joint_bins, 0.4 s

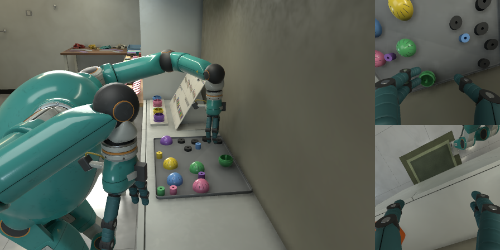R joints -28 81 82 124 -72 115 135, 250 -480 168, 0 0 -100, 36 93 0, 126, tips 0 -75 146, 12 74 147, -12 74 147. L joints 124 43 -82 84 -78 86 134, 546 20 108, 5 -2 -100, 41 91 0, 64, tips 0 41 146, 12 -40 146, -12 -40 146. Torso joints 393. Base. Camera 301 -908 543, 14 91 -38, 99 -14 2

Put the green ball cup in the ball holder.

128 128 128 128 128 128 128 255 128 128 128 128 128 128 128 128 128 123 89 124 72 122 123 112 129 128 128 128 128 128 128 128 128 128 128 128 128 128
